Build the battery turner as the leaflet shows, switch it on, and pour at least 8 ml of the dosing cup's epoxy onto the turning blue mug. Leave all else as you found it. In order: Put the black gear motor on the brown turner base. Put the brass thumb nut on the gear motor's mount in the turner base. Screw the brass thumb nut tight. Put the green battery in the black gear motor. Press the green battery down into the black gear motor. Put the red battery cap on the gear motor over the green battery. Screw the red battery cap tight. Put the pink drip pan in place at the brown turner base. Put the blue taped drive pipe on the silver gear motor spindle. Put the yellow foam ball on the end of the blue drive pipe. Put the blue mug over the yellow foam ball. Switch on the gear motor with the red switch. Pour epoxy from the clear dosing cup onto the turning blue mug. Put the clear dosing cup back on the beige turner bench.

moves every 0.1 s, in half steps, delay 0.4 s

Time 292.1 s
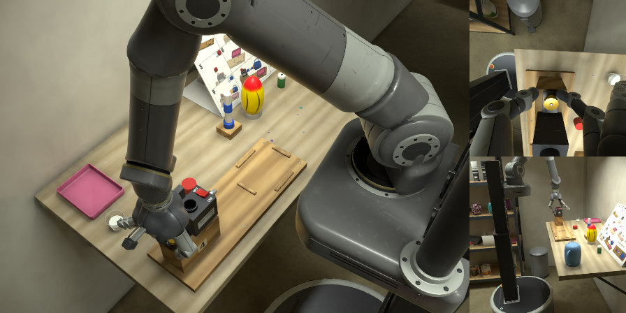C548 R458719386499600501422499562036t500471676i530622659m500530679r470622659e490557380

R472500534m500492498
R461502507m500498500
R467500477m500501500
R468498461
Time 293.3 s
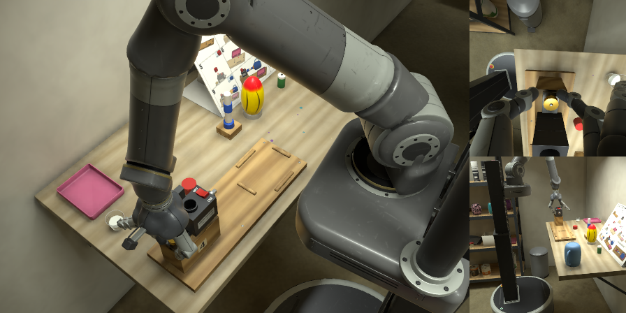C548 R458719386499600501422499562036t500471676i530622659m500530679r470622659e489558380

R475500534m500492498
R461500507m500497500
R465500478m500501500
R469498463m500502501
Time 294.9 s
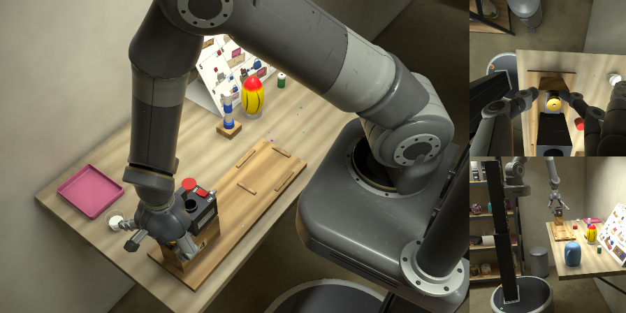C548 R458719385499600501422499562039t500470676i530623659m500532679r470622659e490557379

R505500535m500487497
R474500533m500488497
R464502508m500495499
R468502478m500504501
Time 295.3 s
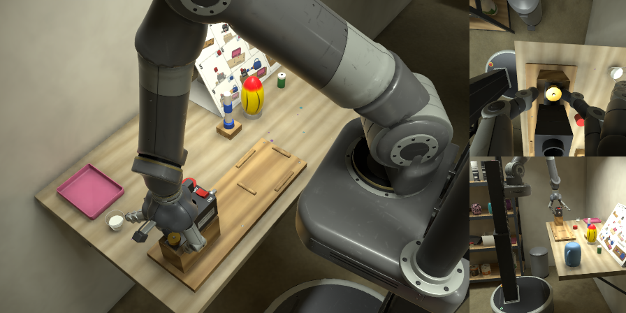C548 R462719391499600501422499562039t500470676i530623659m500532679r470622659e491556383

R469500463m500507502
R471500462t500504499
R498500465
R531500468
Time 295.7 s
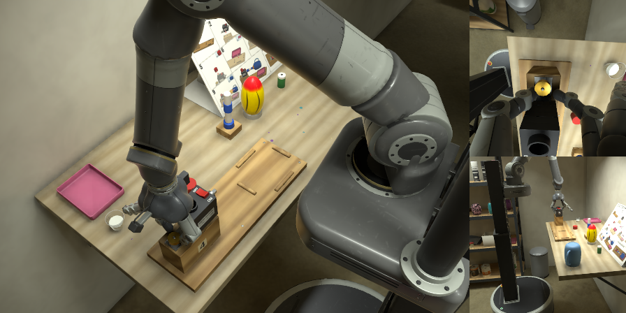C548 R459719395500600500422500562029t500468677i530623659m500520676r470622659e490557387

R540498491
R533498519
R531502534m500494499
R530502540m500491499
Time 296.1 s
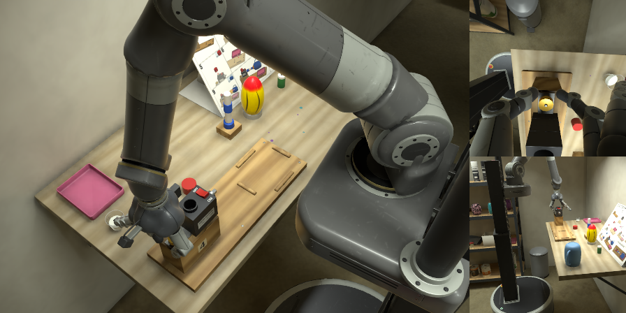C548 R456720387500600501422500562033t500470676i530623659m500527678r470622659e489558381

R504500541m500489498
R474498536m500490498
R461500507m500497499
R468500478m500502500
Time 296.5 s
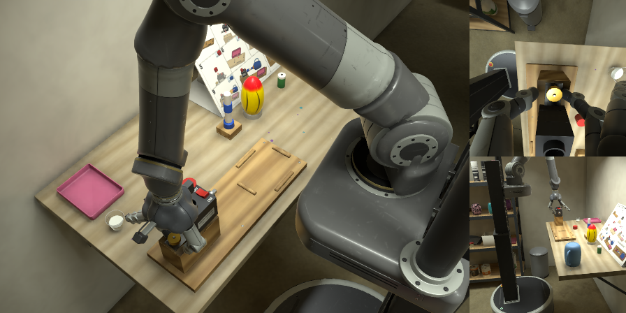C548 R463719391499600501422499562040t500471676i530623659m500534679r470622659e491556383

R469500466t500501500
R469500463
R495500465t500504499
R529500468
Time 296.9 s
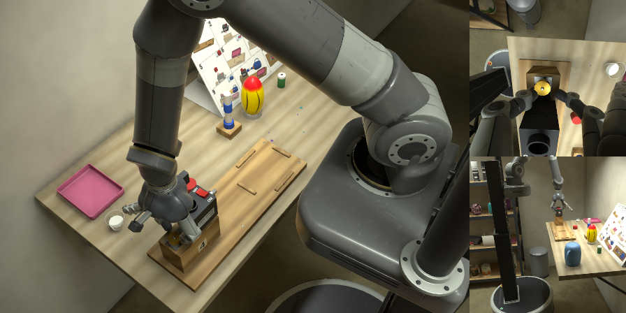C548 R459719395500600500422500562032t500468676i530623659m500524677r470622659e490557387

R540498491
R535498519
R533500533
R531502537m500492499
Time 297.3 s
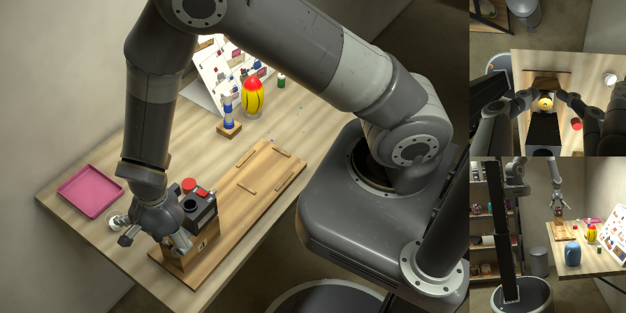C548 R456719387500600501422500562033t500470676i530623659m500527678r470622659e489558381

R504500537m500490498
R473500531m500491498
R461500507m500497499
R466500480m500501500
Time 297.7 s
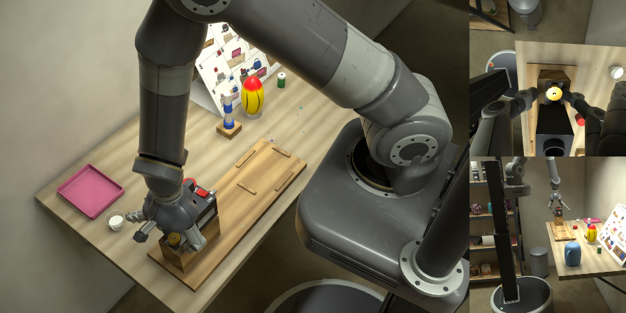C548 R463719391499600501422499562040t500471676i530623659m500534679r470622659e491556384

R470498465m500502501
R471498462m500502501
R496500463
R531500468
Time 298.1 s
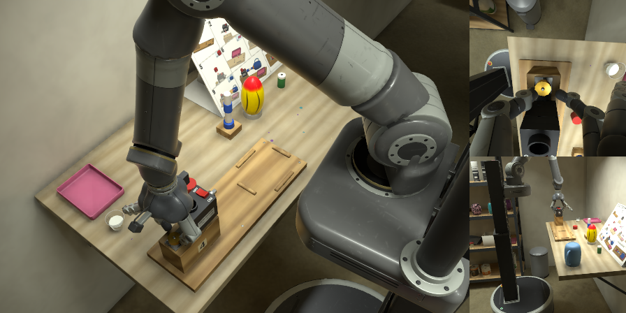C548 R459719395500600500422500562033t500469676i530623659m500525677r470622659e490557387

R543498495
R535500522
R532504536m500493498
R532504539m500491498
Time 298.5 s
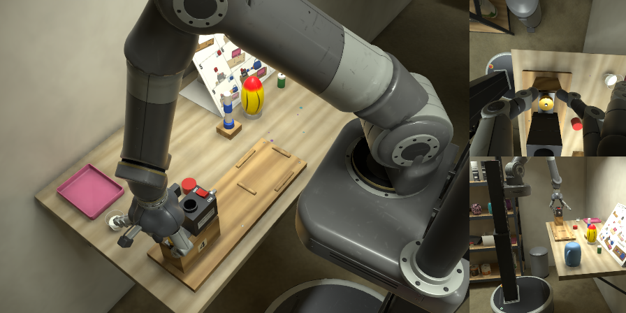C548 R456719387500600501422500562033t500470676i530623659m500527678r470622659e489558381

R503500539m500489497
R469498536m500492498
R460500509m500497499
R466500480m500501501
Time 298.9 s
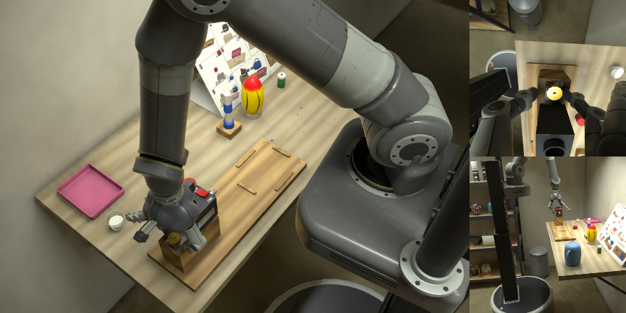C548 R463719391499600501422499562040t500471676i530623659m500534679r470622659e491556384

R468498464t500501500m500502501
R468498461m500502501
R496502463t500505499
R529502465t500505499m500501500
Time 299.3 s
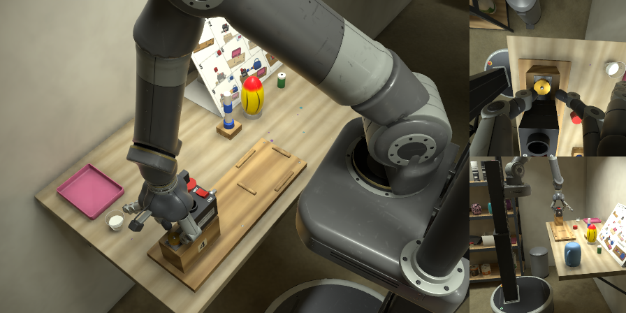C548 R459719395500600500422500562033t500469676i530623659m500525677r470622659e490557388

R532498475t500502499
Rt500500499
R503502498t500499500
Rm500492498
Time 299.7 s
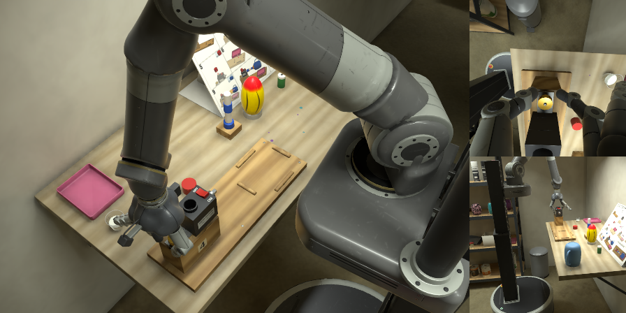C548 R456719387500600501422500562033t500470676i530623659m500527678r470622659e489558381

R506500501m500492498
R515500514m500491498
R525500529m500489497
R531500534m500489497
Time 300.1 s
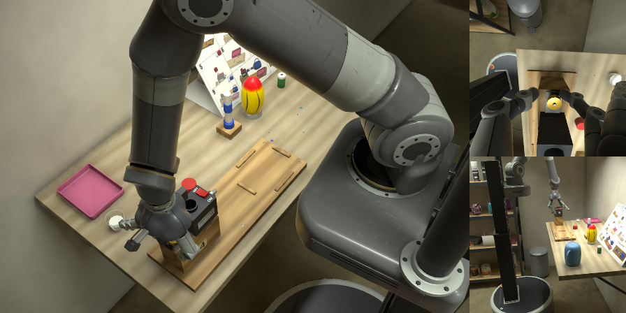C548 R459719385499600501422499563038t500471675i530623659m500533679r470622659e490557379

R532502536m500487497
R505502535m500486497
R475502530m500488497
R463502506
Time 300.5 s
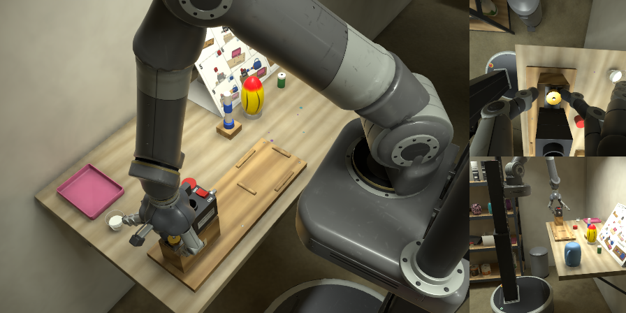C548 R461719389499600501422499562040t500471676i530623659m500533679r470622659e491556382

R466500480m500504501
R469498466m500507502
R469496463t500504499m500507502
R495498465
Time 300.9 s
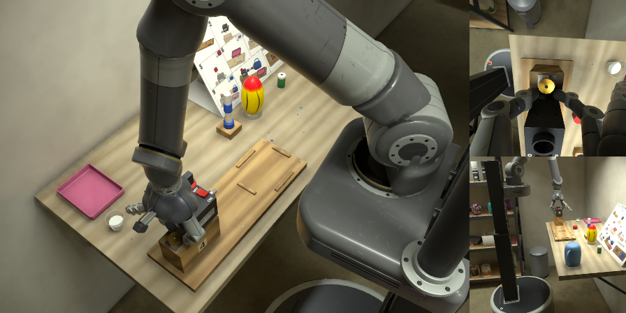C548 R460719396499600501422499562027t500470676i530623659m500520676r470623659e490557388

R530500469
R541500493t500501500
R534500520
R533502533
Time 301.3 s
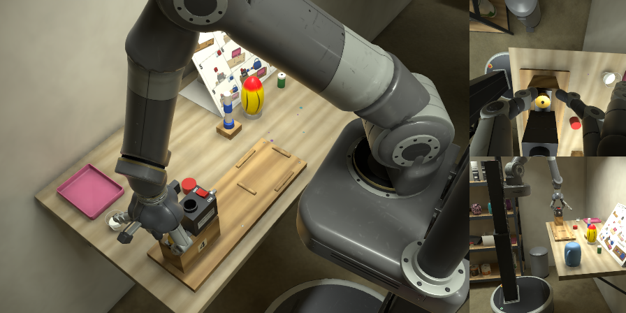C548 R454719389500600501422499562033t500469676i530623658m500526678r470623659e489558383

R532502539m500492498
R505500538m500490498
R472498534m500491498
R459500507m500497500
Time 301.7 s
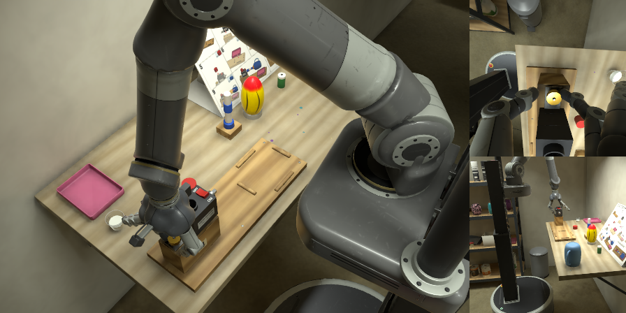C548 R461719389499600501422499562040t500471676i530623658m500534679r470623659e490556382

R465500478m500501500
R468498464t500501500m500503501r500503497
R466500462t500504499
R495500465t500505499
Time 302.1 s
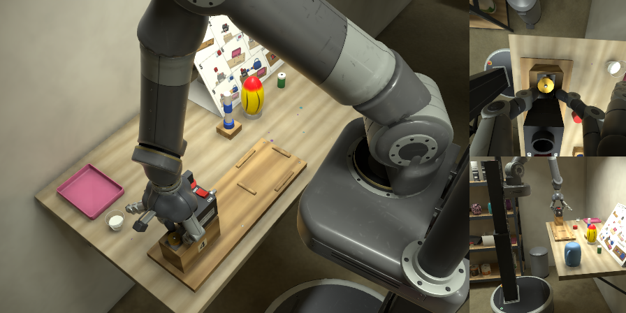C548 R460719396499600501422499562031t500471676i530623658m500525677r470623659e490557388

R531500471
R544498494t500501500
R535500519
R531504534m500495499
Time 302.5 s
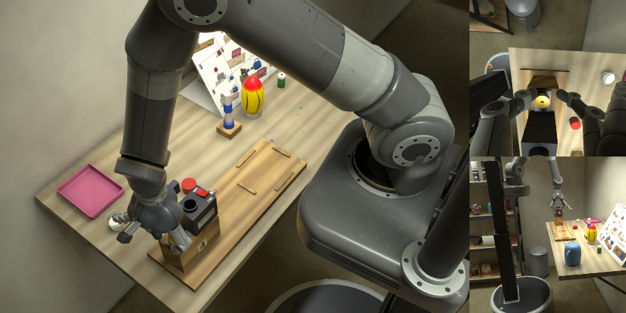C548 R454719389500600501422499562035t500469676i530623658m500527678r470622659e489558383

R531504537m500492498
R504500537m500490498
R471500532m500491498
R461502507m500498500
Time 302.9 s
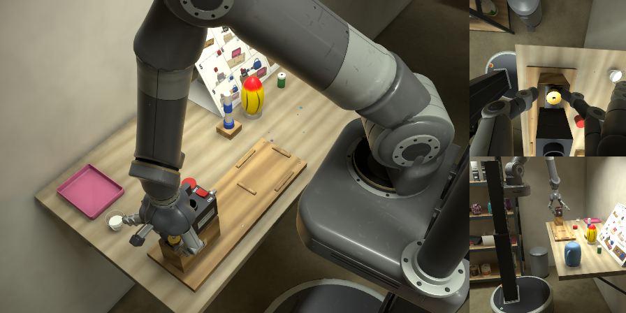C548 R461719389499600501422499562040t500471676i530623658m500534679r470622659e490556382

R468500478m500501500
R469500463m500503501
R470502460
R496502463t500504499
